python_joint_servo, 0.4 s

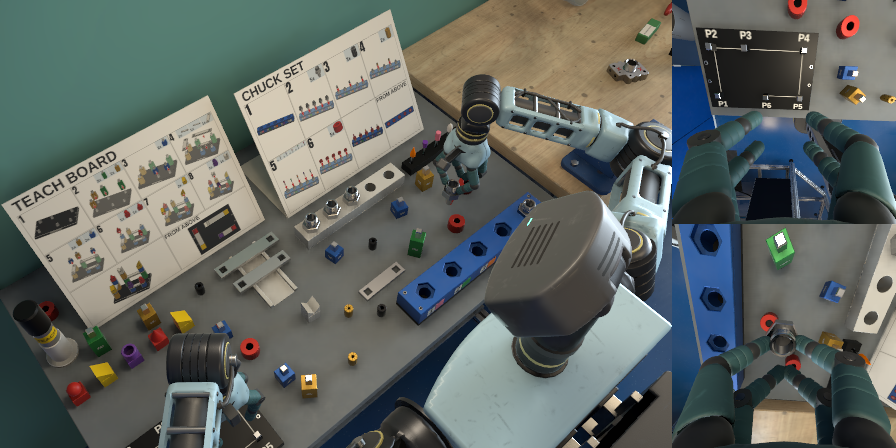R joints 67 71 -59 114 86 -100 33, 432 -314 136, 2 0 -100, 99 13 2, 19, tips 18 -19 130, 19 17 131, -19 5 131, -19 -5 131. L joints 34 108 -21 138 -69 88 -49, 306 330 191, 0 0 -100, 4 -100 0, 44, tips 19 30 131, 19 -30 131, -19 -30 131, -19 30 131. Torso joints 725. Base. Camera -24 393 1119, 44 -37 -82, -64 -77 0
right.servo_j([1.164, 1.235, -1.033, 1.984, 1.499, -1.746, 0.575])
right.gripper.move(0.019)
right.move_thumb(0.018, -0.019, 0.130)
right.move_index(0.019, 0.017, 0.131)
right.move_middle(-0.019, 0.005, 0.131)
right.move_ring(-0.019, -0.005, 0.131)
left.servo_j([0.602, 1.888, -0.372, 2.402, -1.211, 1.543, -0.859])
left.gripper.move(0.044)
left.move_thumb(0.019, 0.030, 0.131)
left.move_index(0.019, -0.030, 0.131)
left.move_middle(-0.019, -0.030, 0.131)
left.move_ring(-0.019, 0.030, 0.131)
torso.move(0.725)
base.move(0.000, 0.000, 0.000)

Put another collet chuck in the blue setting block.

right.servo_j([1.059, 1.700, -1.023, 2.287, 1.648, -1.556, 0.475])
right.gripper.move(0.004)
right.move_thumb(0.018, 0.002, 0.121)
right.move_index(0.019, -0.016, 0.112)
right.move_middle(-0.019, -0.027, 0.108)
right.move_ring(-0.019, 0.027, 0.108)
left.servo_j([0.599, 1.885, -0.370, 2.401, -1.214, 1.544, -0.858])
